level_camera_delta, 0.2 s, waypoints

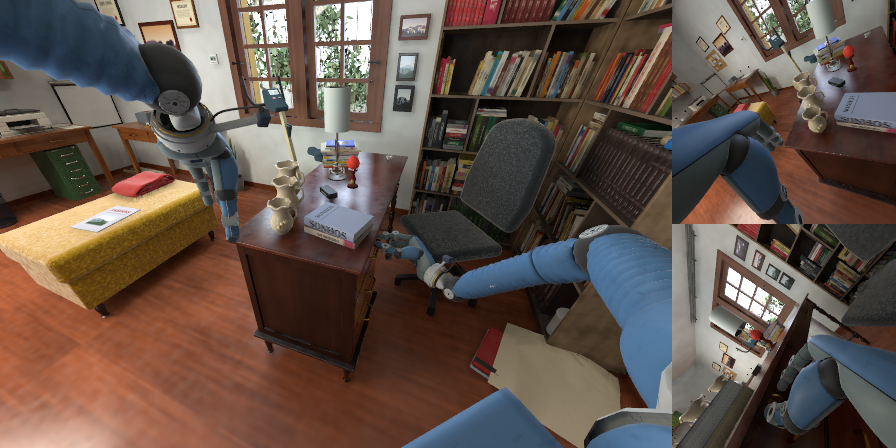R 183 601 816, -95 0 31, 31 0 95, 6, tips 41 43 199, 37 103 200, 10 48 152, -15 45 149. L -254 291 520, 0 100 0, 38 0 -92, 154, tips 26 17 196, 37 -167 198, 7 -168 200, -22 -169 194. Camera 731, 0 53 85, 100 0 0

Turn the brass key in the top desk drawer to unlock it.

R500500501500500500498t500505500i500498500m500500494r499497491 L500500500500500500500
